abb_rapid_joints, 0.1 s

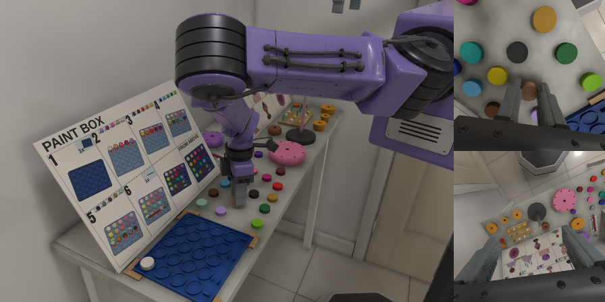R joints 170 40 42 112 -2 -107 80, 381 -187 1215, 0 0 -100, 0 100 0, 94. L joints 113 57 32 123 62 61 -78, 378 262 805, 0 0 -100, -82 58 0, 27. Torso joints 765. Base. Camera -70 778 1335, 60 -63 -50, -73 -69 0
T_ROB_R: MoveAbsJ [169.6,39.5,41.8,112.2,-1.7,-107.4,79.9], vmax, fine, tool0;
T_ROB_R: g_MoveTo 94.0;
T_ROB_L: MoveAbsJ [113.4,57.5,32.3,123.5,62.4,60.7,-78.1], vmax, fine, tool0;
T_ROB_L: g_MoveTo 26.8;
Set_torso [764.7];
Set_base [0.0,0.0,0.0];

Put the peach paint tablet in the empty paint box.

T_ROB_L: MoveAbsJ [119.2,61.1,30.3,125.4,64.1,64.2,-82.5], vmax, fine, tool0;
T_ROB_L: g_MoveTo 23.2;
